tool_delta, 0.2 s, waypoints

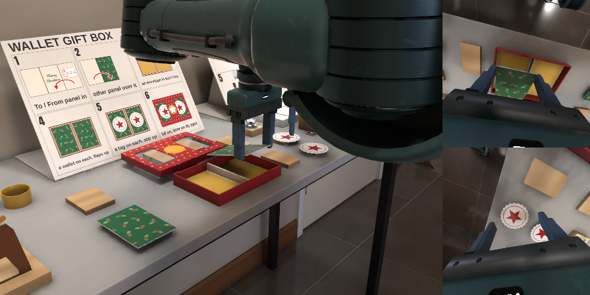R 207 343 959, -1 100 -1, -99 -1 12, 85. L 62 328 823, 0 100 0, -69 -1 -72, 76. Base. Camera 398, 0 37 93, 100 1 0

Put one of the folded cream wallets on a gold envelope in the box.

R496498500500500503494 L503493499500500500495 B500500500
